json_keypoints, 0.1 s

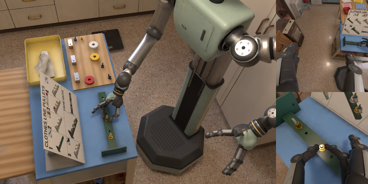R 542 -70 39, 60 25 -76, 43 -90 4, 11, tips 0 -16 145, 23 79 145, 0 13 147, -23 85 142. L 392 475 467, 72 -15 -68, -27 -96 -7, 126, tips 0 76 145, 23 -74 147, 0 -74 147, -23 -74 147. Base. Camera 912 602 1431, -36 -43 -83, -82 56 7
{"right": {"points": [470.2, -100.2, 129.6, 535.7, -55.4, 38.2, 549.2, -83.8, 39.4], "thumb": [0.0, -15.8, 144.7], "index": [23.0, 78.7, 145.0], "middle": [0.0, 13.3, 146.5], "ring": [-23.0, 85.3, 142.1]}, "left": {"points": [306.4, 493.0, 548.6, 372.8, 405.0, 461.5, 412.2, 545.3, 472.4], "thumb": [0.0, 75.8, 144.9], "index": [23.0, -74.1, 146.5], "middle": [0.0, -74.1, 146.5], "ring": [-23.0, -74.1, 146.5]}, "base": [0.0, 0.0, 0.000]}

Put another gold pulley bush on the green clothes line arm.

{"right": {"points": [470.5, -100.5, 129.2, 534.7, -53.3, 37.6, 550.6, -86.8, 39.0], "thumb": [0.0, -19.8, 144.8], "index": [23.0, 78.6, 145.2], "middle": [0.0, 17.2, 146.5], "ring": [-23.0, 84.8, 143.3]}, "left": {"points": [306.6, 492.7, 548.7, 372.9, 404.9, 461.5, 412.3, 545.1, 472.4]}}
